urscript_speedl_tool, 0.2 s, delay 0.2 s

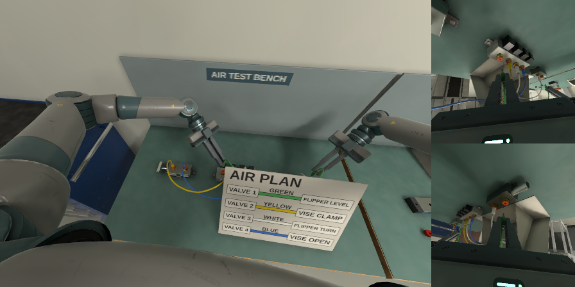R 408 602 305, -63 68 -38, 55 3 -84, 11. L 24 601 350, 52 68 -52, 73 -3 69, 11. Base. Camera 726, 0 80 59, 100 0 0

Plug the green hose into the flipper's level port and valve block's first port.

speedl(in_tool([-0.002, 0.005, 0.001, -0.02, -0.02, 0.03]), a=5) # right
rq_move(255) # right
speedl(in_tool([0.001, -0.001, -0.002, 0.00, 0.00, 0.00]), a=5) # left
rq_move(255) # left
set_base([0.000, 0.000, 0.00])
